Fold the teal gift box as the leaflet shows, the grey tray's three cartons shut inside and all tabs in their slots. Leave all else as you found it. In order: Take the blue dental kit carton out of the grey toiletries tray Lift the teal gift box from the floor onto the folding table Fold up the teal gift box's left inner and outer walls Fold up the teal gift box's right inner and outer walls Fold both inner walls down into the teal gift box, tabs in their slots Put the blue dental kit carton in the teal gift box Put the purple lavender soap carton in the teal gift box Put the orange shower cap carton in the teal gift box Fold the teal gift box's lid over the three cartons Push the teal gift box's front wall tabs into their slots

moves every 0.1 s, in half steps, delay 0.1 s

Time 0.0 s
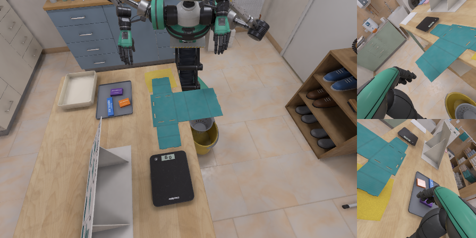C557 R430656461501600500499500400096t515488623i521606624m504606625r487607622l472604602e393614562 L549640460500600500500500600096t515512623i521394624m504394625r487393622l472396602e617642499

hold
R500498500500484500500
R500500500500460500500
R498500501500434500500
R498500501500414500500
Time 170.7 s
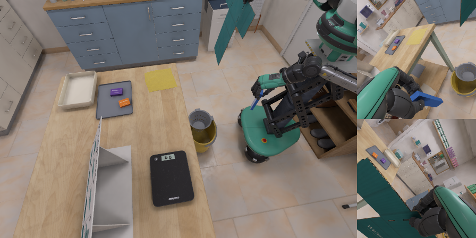C557 R577592477469591529405471490000t515537624i520549625m504549625r488549619l472548609e627601535 L590647380500600499593500464008t515466624i521443626m504444626r488450622l473448609e687608331

Lt501490497 B507484510
Lt501488497i499507498 B503492505
Lm500504498 B501495503
Lt501489497 B501492506
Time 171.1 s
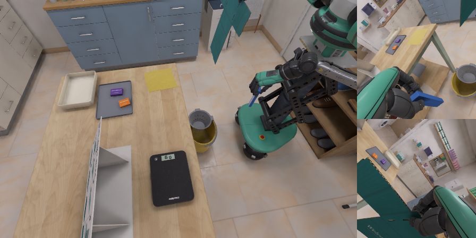C557 R574592479468591528405471488000t515537624i520549625m504549625r488549619l472548609e623601538 L590647383500600499594500467008t515466624i521443626m504443626r488450622l473448609e688608335

Lt500491497 B502484512
Lt500493498i500506498 B503476518
Lt500494498i500505498 B505468523
Lm500503499 B506461528
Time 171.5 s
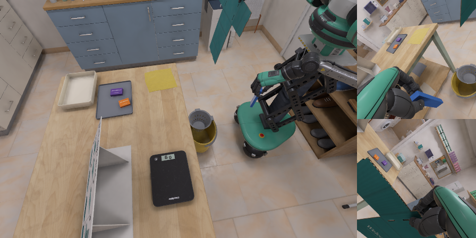C557 R572592480467590527406471484000t515537624i520549625m504549625r488549619l472548609e618601544 L592647385500600500596500471008t515466624i521443626m504444625r488450622l473448609e692608344

B507455534
Lt501491498 B508449539
Lt501489497i500506498m500504498 B509444542
B509440545
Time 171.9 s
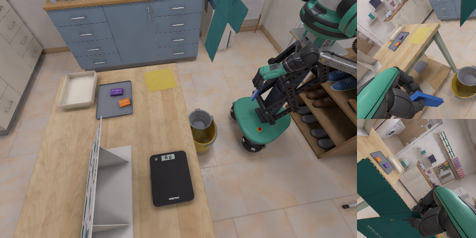C557 R567592487464590523408470474000t515537624i520549625m504549625r488549619l472548609e604601556 L596647395500600500598500481008t515466624i521443626m504443626r488450622l473448609e700608365

Lt501491497 B510437548
Lt501492498 B511434549
Li499505499 B511432550
B511431551
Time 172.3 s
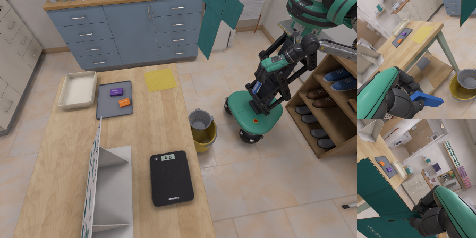C557 R558592496461590518413470461000t515537624i520549625m504549625r488549619l472548609e585601568 L600647408500600499600500495008t515466624i522443626m504444625r488450622l473448609e708608394

Lt500492498i499505498m501503499 B512432551
Lt500493498 B512434550
Lt500494498i500504498 B510436548
Li500504499 B509439545
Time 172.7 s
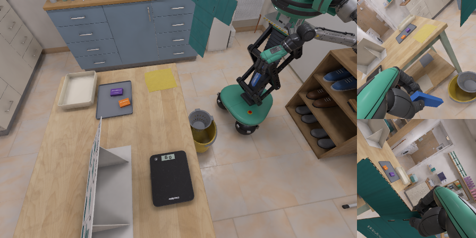C557 R547592503459591512419470449000t515537624i520549625m504549625r488549619l472548609e564601578 L602647422500600499600500510008t515466624i521443626m504443626r488450622l473448609e711608424

Lt500492498 B509444542
Lt501490497i499506498 B509449539
B507454535
R502500495 Lt500491498 B506460529
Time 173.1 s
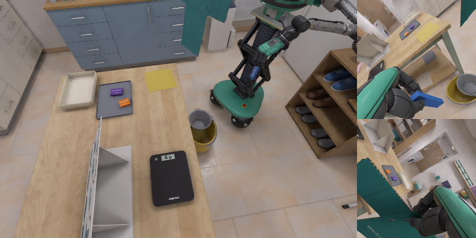C557 R538592507458591507426470439000t515537624i520549625m504549625r488549619l472548609e546601583 L603647434500600499598500522008t515466624i521443626m504443626r488450622l473448609e711608447

Lm500504498 B504467524
B503475519
Rt501526489i498479489m501495498 Lt501492498i500505499 B502483513
Lt501493498i500504499m500503499 B502491507
